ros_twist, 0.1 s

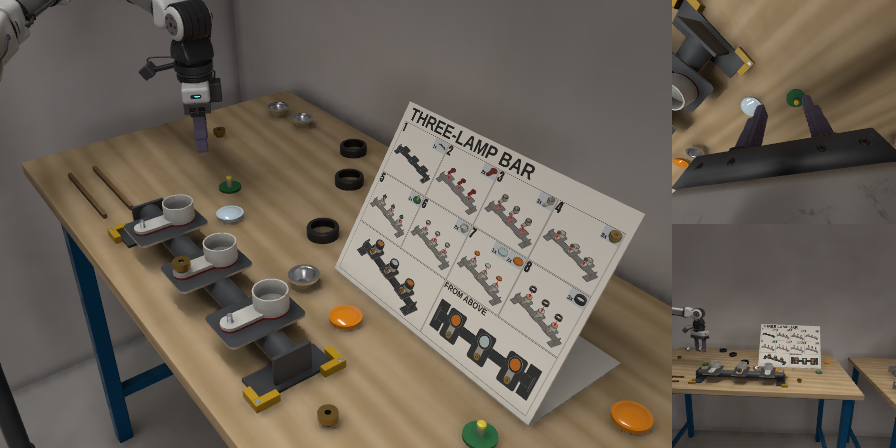R 586 -132 122, -1 -1 -100, 46 89 -1, 50. Base. Camera 67 -1261 711, 50 68 -54, 80 -60 -1

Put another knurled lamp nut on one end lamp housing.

twist: {linear: {x: 0.105, y: 0.150, z: -0.023}, angular: {x: 0.02, y: -0.01, z: 0.72}}
gripper: {position: 0.050}
cmd_vel: {linear: {x: 0.000, y: 0.000}, angular: {z: 0.00}}
